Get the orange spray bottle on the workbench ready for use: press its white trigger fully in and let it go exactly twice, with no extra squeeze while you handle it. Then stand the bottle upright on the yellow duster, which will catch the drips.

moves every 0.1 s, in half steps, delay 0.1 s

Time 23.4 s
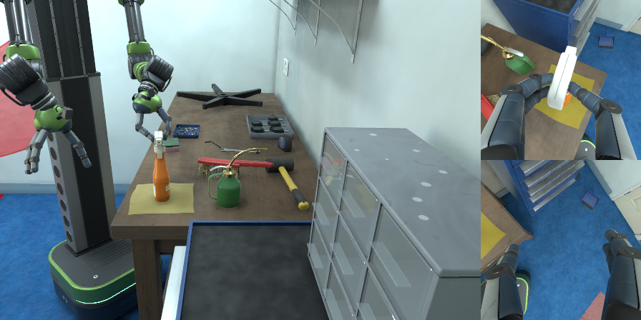C524 R387602457522588458448474418126t500425646i512574647m488574647e326565542 L435603514538574444411511455018t500517644i512483645m488481646e394569632

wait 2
L501500504t500486495i500512496m500512496
Lt500501500i500501500m500501500
L499498506t500501500i500499500m500499500
Lt500502500i500497500m500497500
L497498507t500502500i500496500m500496500
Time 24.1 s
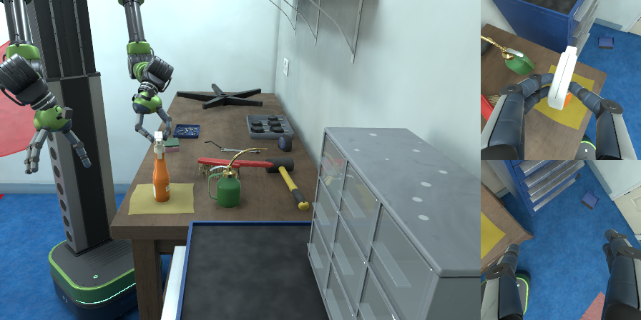C524 R387602457522588458448474418126t500425646i512574647m488574647e326565542 L435602514538574444411511455023t500520644i512482646m488479646e394569632

L497496507t500508500i500490500m500492500
L496490511t500518501i500482501m500484501
L491480518t500525501i500476501m500477501
L480460534t500529501i500472500m500473500
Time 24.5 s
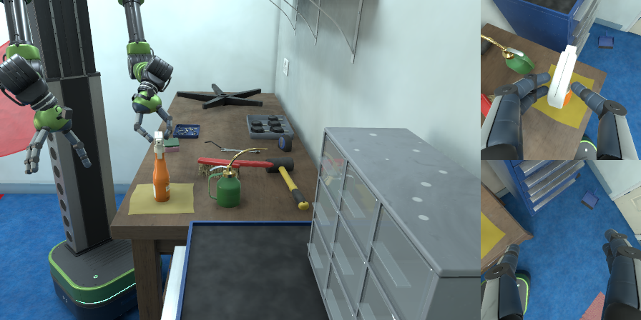C524 R387602457522588458448474418126t500425646i512574647m488574647e326565542 L435602515538574444411511455045t500531645i512470647m488469647e393570633

L468442555t500529501i500471500m500471500
L458430575t500525500i500475500m500476500
L453428593i500483499m500484499
L452432601i500492499
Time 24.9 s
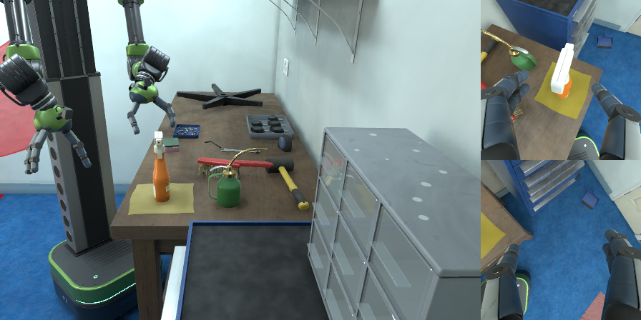C524 R387602457522588458448474418126t500425646i512574647m488574647e326565542 L430593524538574444411511455110t500564646i512437647m488437647e389573641

L453436603
L459446593
L466456578
L479472549
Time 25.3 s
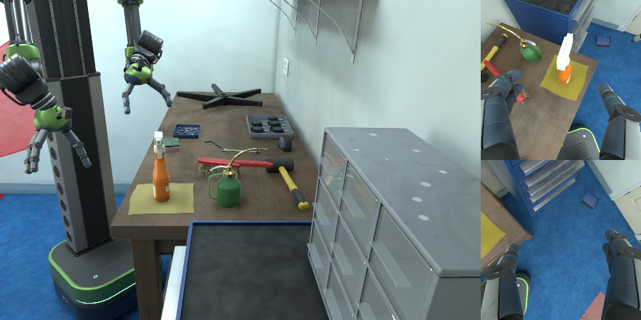C524 R387602457522588458448474418126t500425646i512574647m488574647e326565542 L422582540538574444411511455119t500569646i512432647m488432646e384576652

hold
L498494509
L499498504
hold
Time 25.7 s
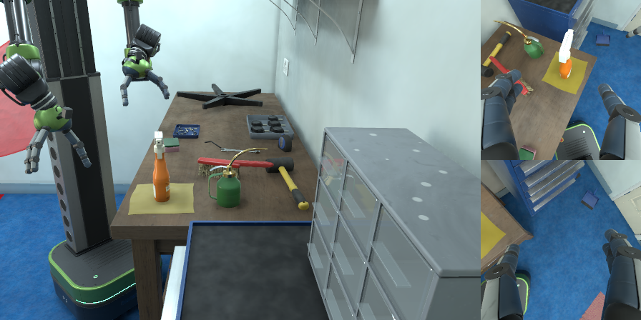C524 R387602457522588458448474418126t500425646i512574647m488574647e326565542 L420580544538574444411511455119t500569646i512432647m488432646e384577653

hold
hold
hold
L498500502
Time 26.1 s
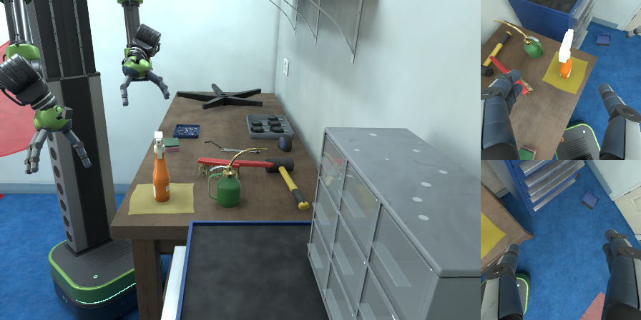C524 R387602457522588458448474418126t500425646i512574647m488574647e326565542 L420580544538574444411511455119t500569646i512432647m488432646e384577653

hold
hold
hold
hold
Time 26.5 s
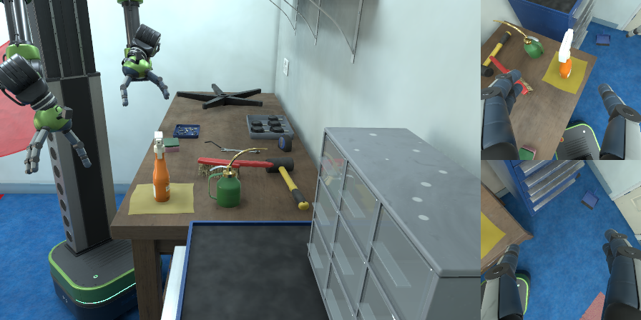C524 R387602457522588458448474418126t500425646i512574647m488574647e326565542 L420580544538574444411511455119t500569646i512432647m488432646e383577653

done
